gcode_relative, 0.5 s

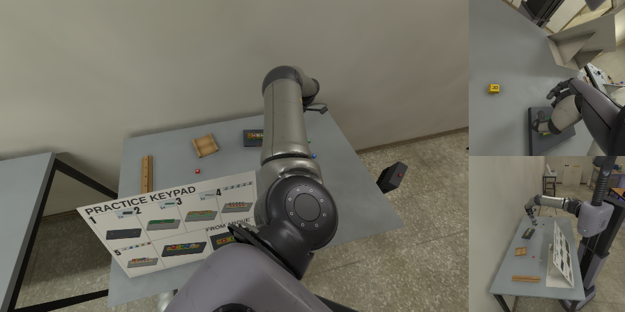R 224 -539 64, -1 0 -100, -1 100 0, 17, tips 14 19 91, 14 60 92, 6 36 62, -8 34 55. Base. Head -50 60. Camera 94 -55 677, 33 -38 -86, -76 -65 0

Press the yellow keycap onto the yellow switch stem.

G91 G1 X-59.0 Y-9.8 Z-16.0 A-0.1 B-0.5 C-32.6 S17.3
